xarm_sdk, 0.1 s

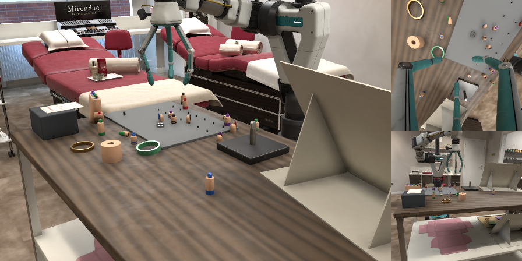R 642 41 1045, -1 0 -100, -98 19 1, 89, tips 0 -50 200, 45 26 200, -45 26 200. Base. Camera 1289 959 1285, -59 -74 -33, -78 63 -2
arm.set_servo_cartesian([642.0, 41.2, 1045.1, 179.6, -0.2, -100.9])
arm.set_gripper_position(434)
arm.move_thumb(0.0, -50.1, 199.6)
arm.move_index(44.6, 25.9, 199.8)
arm.move_middle(-44.5, 25.9, 199.8)
base.move(0.0, 0.0, 0.0)

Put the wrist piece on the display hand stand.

arm.set_servo_cartesian([657.2, 41.4, 1038.5, 180.2, 0.0, -94.9])
arm.set_gripper_position(397)
arm.move_thumb(0.0, -46.1, 199.5)
arm.move_index(41.3, 24.1, 199.7)
arm.move_middle(-41.3, 24.2, 199.7)
